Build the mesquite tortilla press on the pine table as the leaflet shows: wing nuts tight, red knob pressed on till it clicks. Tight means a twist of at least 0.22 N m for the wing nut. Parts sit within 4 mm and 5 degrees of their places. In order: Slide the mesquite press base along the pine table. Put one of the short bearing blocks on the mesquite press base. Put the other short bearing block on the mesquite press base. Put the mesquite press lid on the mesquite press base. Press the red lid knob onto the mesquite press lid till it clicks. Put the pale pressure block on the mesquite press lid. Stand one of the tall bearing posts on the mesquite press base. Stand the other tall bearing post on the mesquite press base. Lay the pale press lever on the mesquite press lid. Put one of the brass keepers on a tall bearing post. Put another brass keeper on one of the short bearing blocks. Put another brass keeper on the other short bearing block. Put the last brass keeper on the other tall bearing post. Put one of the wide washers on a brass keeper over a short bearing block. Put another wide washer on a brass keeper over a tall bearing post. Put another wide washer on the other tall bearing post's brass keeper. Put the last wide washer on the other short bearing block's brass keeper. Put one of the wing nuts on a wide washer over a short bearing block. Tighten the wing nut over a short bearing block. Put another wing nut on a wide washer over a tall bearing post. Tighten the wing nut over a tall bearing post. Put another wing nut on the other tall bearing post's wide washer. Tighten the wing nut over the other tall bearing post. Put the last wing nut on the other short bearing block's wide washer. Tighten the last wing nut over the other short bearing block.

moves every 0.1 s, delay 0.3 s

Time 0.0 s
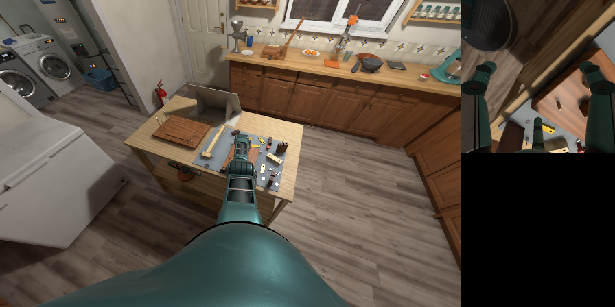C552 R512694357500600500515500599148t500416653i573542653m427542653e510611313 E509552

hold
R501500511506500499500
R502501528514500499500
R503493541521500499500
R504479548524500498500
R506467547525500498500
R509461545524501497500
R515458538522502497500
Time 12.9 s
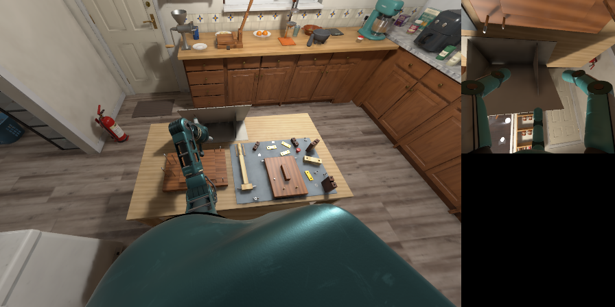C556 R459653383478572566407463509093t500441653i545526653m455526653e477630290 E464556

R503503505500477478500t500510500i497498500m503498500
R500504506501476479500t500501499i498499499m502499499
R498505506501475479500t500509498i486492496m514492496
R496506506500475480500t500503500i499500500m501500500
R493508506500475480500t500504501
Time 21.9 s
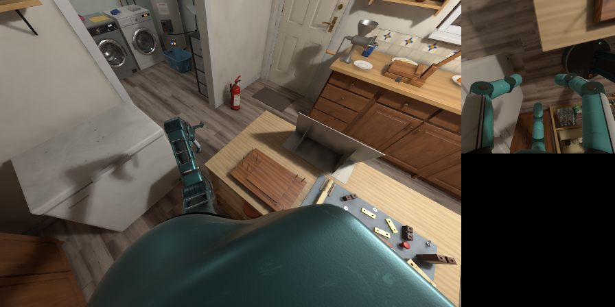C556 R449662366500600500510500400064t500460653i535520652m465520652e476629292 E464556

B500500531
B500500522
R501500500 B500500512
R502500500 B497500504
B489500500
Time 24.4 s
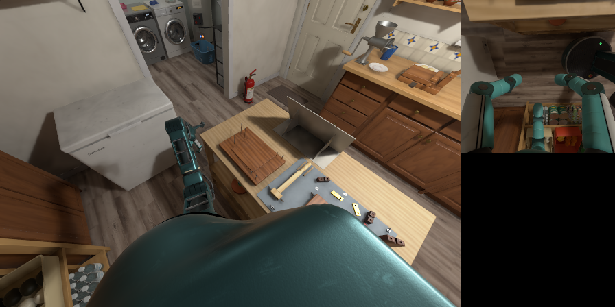C556 R450663366500600500510500400064t500460653i535520652m465520652e475629290 E464556

B500500454
B500500448
B500500442
B500500436
R502499499 B500500431
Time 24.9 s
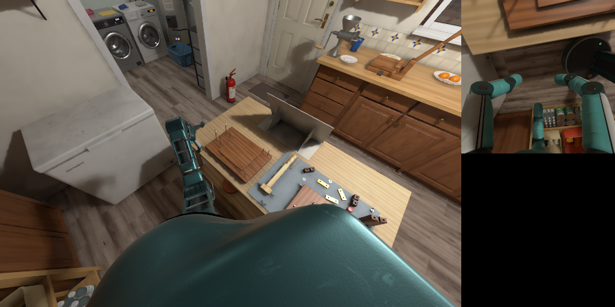C556 R450662366500600500510500400064t500460653i535520652m465520652e474629291 E464556

B500500427
R501500500 B500500423
B500500420
B500500417
B500500414
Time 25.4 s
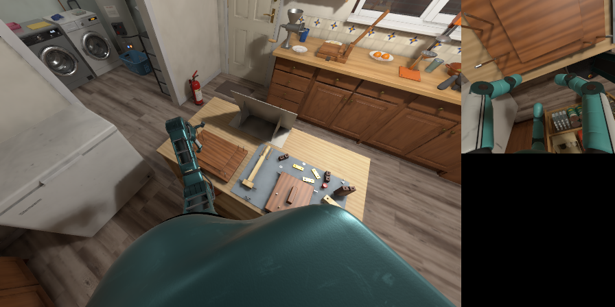C556 R450662366500600500510500400064t500460653i535520652m465520652e473629291 E464556

B500500413
R501500500 B500500412
B500500411
B500500411
B500500411
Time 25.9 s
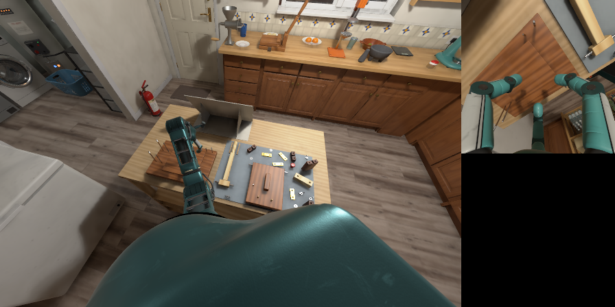C556 R450662366500600500510500400064t500460653i535520652m465520652e473629290 E464556

B500500413
B500500415
B500500418
B500500421
B500500424
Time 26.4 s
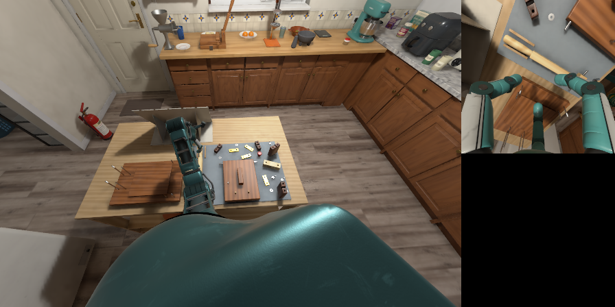C556 R451662366500600500510500400064t500460653i535520652m465520652e473629291 E464556

B500500428
B500500433
R499500500 B500500438
B500500444
B500500450
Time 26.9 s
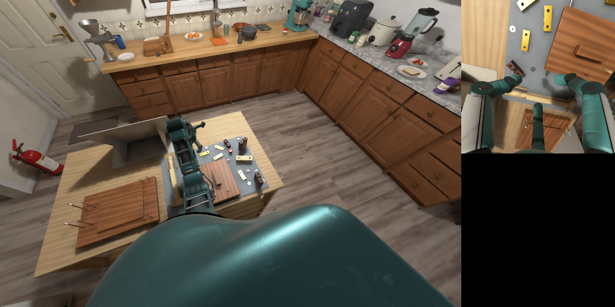C556 R451662366500600500510500400064t500460653i535520652m465520652e474629291 E464556

R499499499 B500500457
B500500463
B500500470
B500500477
B500500484
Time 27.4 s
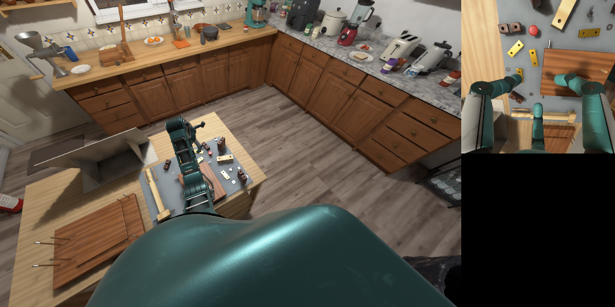C556 R450662366500600500510500400064t500460653i535520652m465520652e474629291 E464556

R498500499 B500500492
hold
R499500500
hold
hold
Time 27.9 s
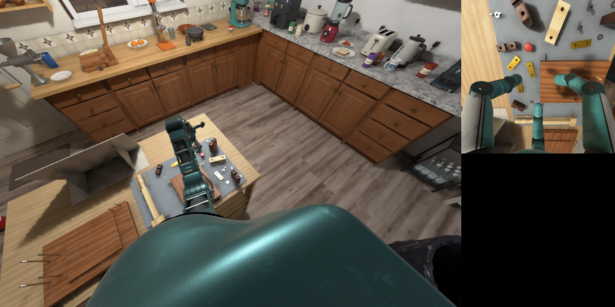C556 R450662366500600500510500400064t500460653i535520652m465520652e475629291 E464556

hold
E508500
E530500
E562500
E597500
E624500
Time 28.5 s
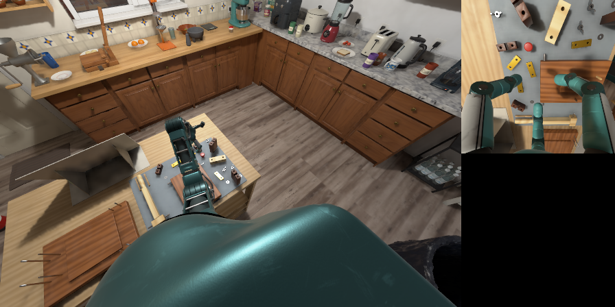C556 R450662367500600500510500400064t500460653i535520652m465520652e475629292 E464556

E639500
E640500
E625500
E596500
E559500
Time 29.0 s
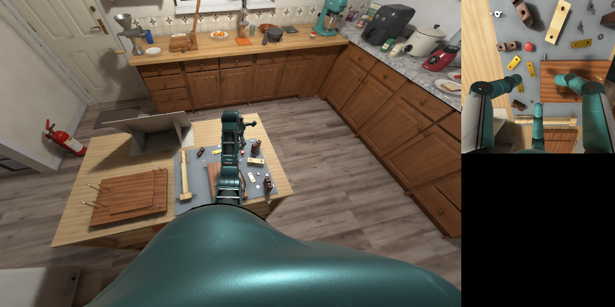C556 R519662375500600500463500407064t500460653i535520652m465520652e506629298 E492556

hold
hold
hold
hold
hold
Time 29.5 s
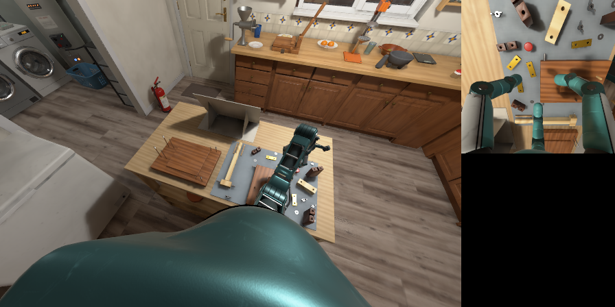C556 R584662351500600500424500435064t500460653i535520652m465520652e536629288 E519556

hold
R499479501t500503500i498499500m502499500
R498458503500502500500t500506500i496498500m504498500
R496443508500504500500
R492441513500506500500t500505500i496498500m504498500
R487441520500508500500i496498500m504498500
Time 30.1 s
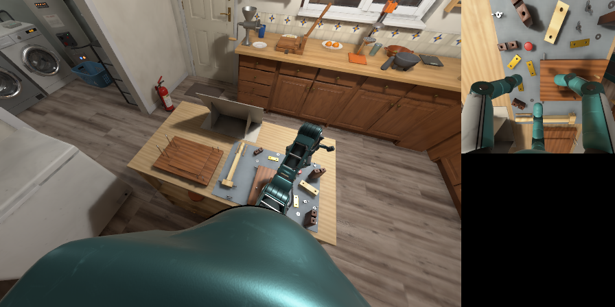C556 R585657351500600500423500436062t500461653i534520652m466520652e537628289 E520556

R482444526500511500500t500504499i497498499m503498499
R476451532499515501500t500511497i488493496m512493496
R470458536499517501500t500502500i498499500m502499500
R463466539499518500500t500497501i502501502m499501502
R458473539500519500500i505503502m495503502
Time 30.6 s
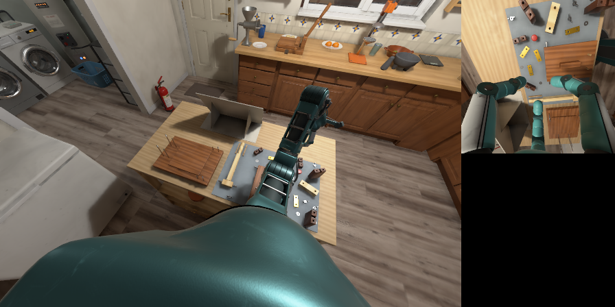C556 R579628360500600501414501448048t500469652i528516652m471516652e540614303 E520556

R453481538500519500500
R452486536500518499500
R457491529500515499500t500499500
R466495521500512500500
R481499511
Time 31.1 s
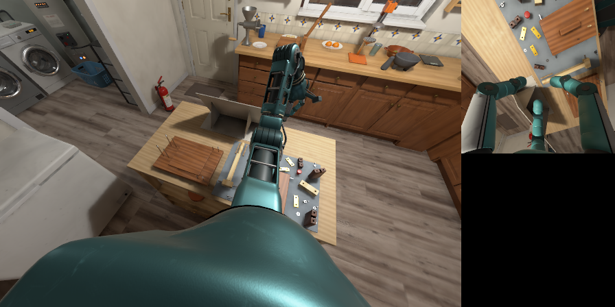C556 R558613380500600500402500479047t500468652i528516652m472516652e529592320 E520556

R494500504501502500500
R501500500
hold
hold
R500503500
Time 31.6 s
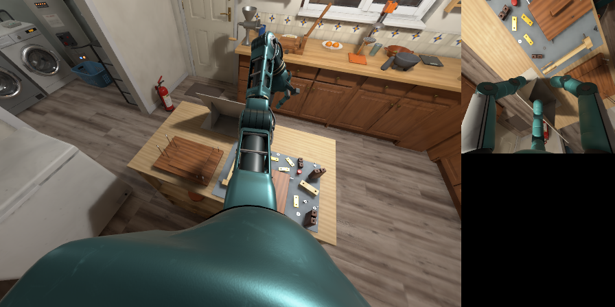C556 R546611387501600500400501493048t500468653i528516652m472516652e519580326 E520556

R499506500e500505500
R500510500e500510500
R500515500e500514501
R501518500e500517500
R500522500e500520500
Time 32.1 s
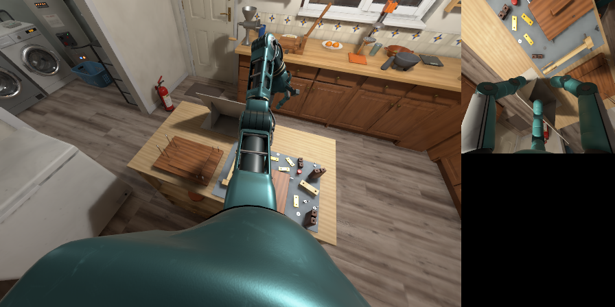C556 R546612387500600500400500493048t500468653i528516652m472516652e519580326 E520556

R500522500e500521500
R500521500e500520500
R500517500e500517500
R500515499e500516500
R500513499e501515501
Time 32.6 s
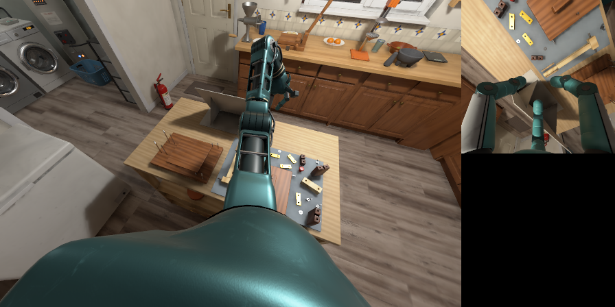C556 R546613387500600500400500493048t500468653i528516652m472516652e519580326 E520556

R500517500e500517501
R500520500e500519501
R500519500e500519501
R500519500e500519500
R500518500e500518501
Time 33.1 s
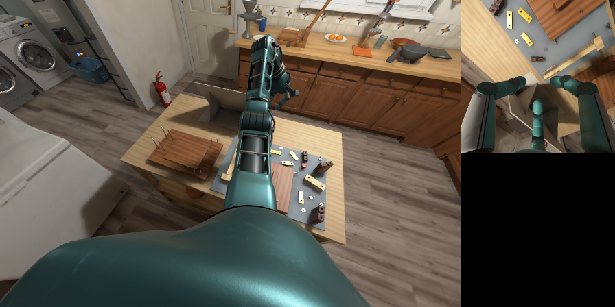C556 R546613387500600500400500493048t500468653i528516652m472516652e519580326 E520556

R500518500e500518501
R500521500e500520500
R500520500e500519500
R500518500e500518501
R500519500e500519501
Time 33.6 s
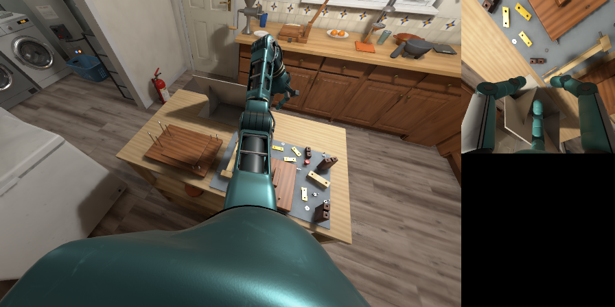C556 R546613387500600500400500493048t500468653i528516652m472516652e519580326 E520556

R500519499e501519501
R500517500e500517500
R500515500e500516501
R500519500e500519501
R500520500e500520500
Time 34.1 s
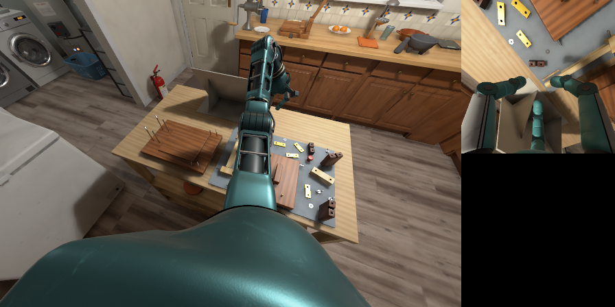C556 R546614387500600500400500493048t500468653i528516652m472516652e519581326 E520556

R500520500e500519500
R500517500e500517500
R500517499e500518501
R500519500e500519500
R500519500e500519501
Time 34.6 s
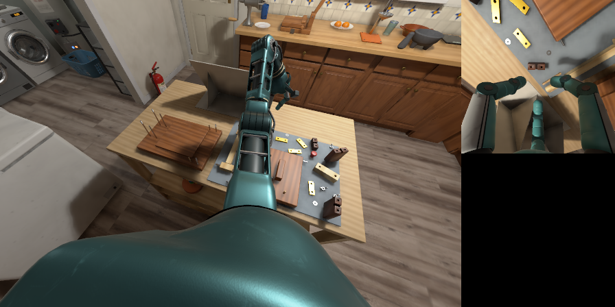C556 R546614387500600500400500493048t500468653i528516652m472516652e519581326 E520556

R500520500e500520501
R500521500e500521500
R500519500e500519500
R500518500e500518500
R500519500e500518500
